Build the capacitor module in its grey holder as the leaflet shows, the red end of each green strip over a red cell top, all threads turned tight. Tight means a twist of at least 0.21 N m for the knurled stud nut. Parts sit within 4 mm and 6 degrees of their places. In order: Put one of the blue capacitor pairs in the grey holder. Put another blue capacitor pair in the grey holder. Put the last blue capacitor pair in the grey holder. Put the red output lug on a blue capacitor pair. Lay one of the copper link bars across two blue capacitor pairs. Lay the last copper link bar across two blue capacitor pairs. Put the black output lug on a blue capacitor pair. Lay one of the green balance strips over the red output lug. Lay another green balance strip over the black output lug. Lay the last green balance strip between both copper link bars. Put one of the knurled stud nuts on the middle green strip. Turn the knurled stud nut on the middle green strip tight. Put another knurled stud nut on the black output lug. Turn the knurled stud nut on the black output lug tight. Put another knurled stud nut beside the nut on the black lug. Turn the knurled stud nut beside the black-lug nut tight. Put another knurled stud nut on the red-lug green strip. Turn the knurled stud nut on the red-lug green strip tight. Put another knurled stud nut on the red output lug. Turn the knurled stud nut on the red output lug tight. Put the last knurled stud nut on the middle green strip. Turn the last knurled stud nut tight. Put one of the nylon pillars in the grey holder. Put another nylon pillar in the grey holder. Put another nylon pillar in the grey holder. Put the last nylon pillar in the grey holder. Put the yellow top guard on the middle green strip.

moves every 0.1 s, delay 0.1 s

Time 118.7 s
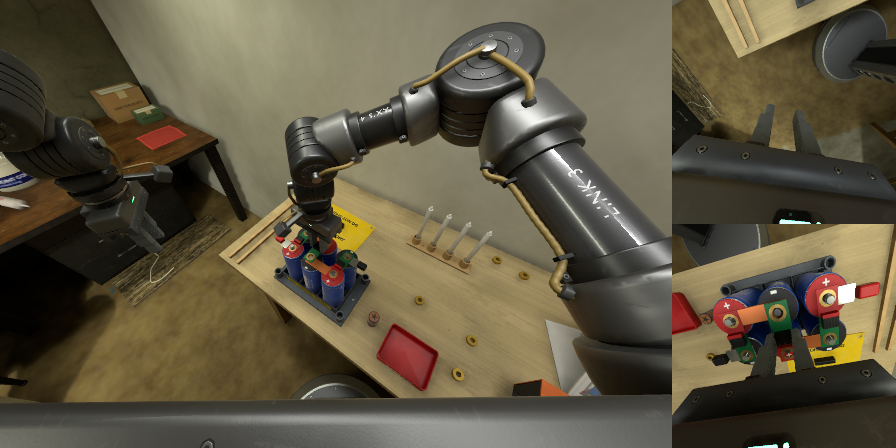C549 R488623335499600501417499556022e543526327 L406597318500600500538500407027e361514279

hold
R501500500
R502501500
R503503500
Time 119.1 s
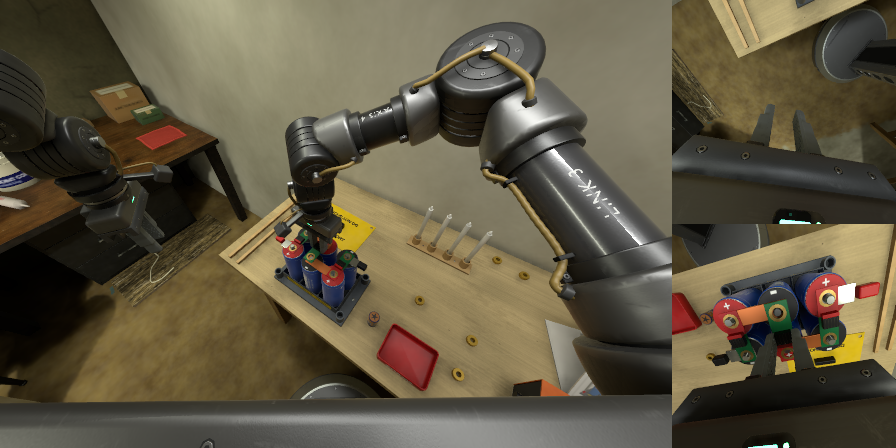C549 R488623335500600501417499556022e544527327 L407597318500600500538500407027e362514279

R502504500
R501505500
R500506500
R500506500
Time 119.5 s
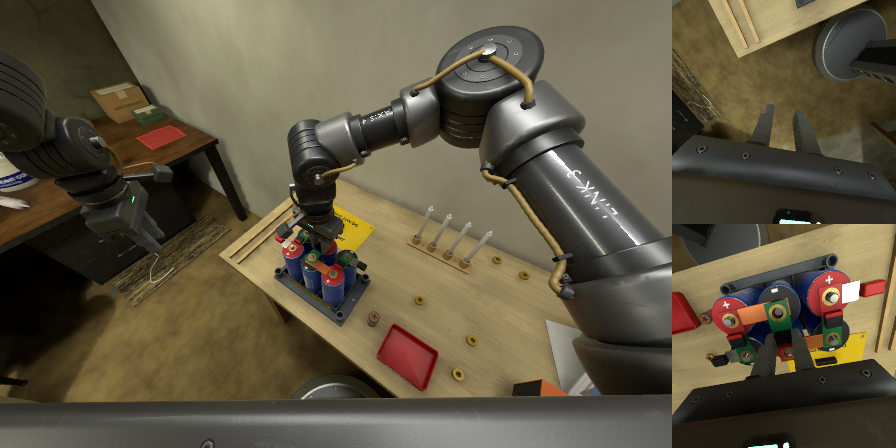C549 R489625335500600500417499556022e544528328 L407597318500600500538500407027e362514279

R500505500
R500505500
R500506499
R500505499
